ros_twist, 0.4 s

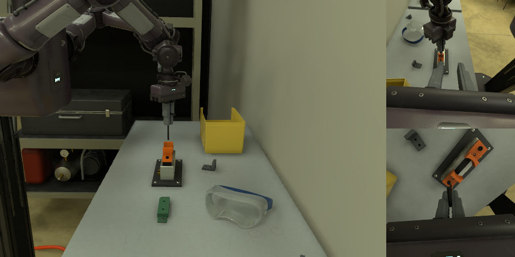R 464 13 165, 0 0 -100, -70 -71 0, 4. L 442 207 311, -8 -87 -50, -100 9 0, 24. Base. Camera 505 -1014 460, 4 95 -30, 100 -3 2

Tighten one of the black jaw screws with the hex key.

right_twist: {linear: {x: 0.007, y: 0.011, z: -0.019}, angular: {x: 0.00, y: 0.00, z: 0.00}}
right_gripper: {position: 0.000}
left_twist: {linear: {x: 0.000, y: 0.000, z: 0.000}, angular: {x: 0.00, y: 0.00, z: 0.00}}
left_gripper: {position: 0.024}
cmd_vel: {linear: {x: 0.000, y: 0.000}, angular: {z: 0.000}}
